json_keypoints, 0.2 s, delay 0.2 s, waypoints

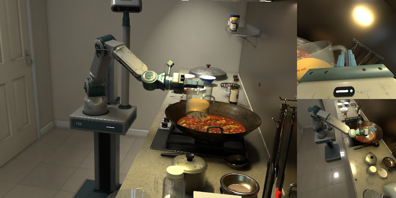R 468 638 368, 0 100 0, 80 0 60, 10. Camera 1737 652 691, -94 -18 -30, -20 98 3
{"arm": {"points": [468.6, 517.6, 367.8, 456.5, 637.6, 358.8, 480.1, 637.6, 376.7]}}

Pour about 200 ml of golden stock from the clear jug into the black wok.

{"arm": {"points": [450.8, 537.5, 359.3, 441.7, 657.4, 352.6, 457.3, 657.6, 365.3]}}
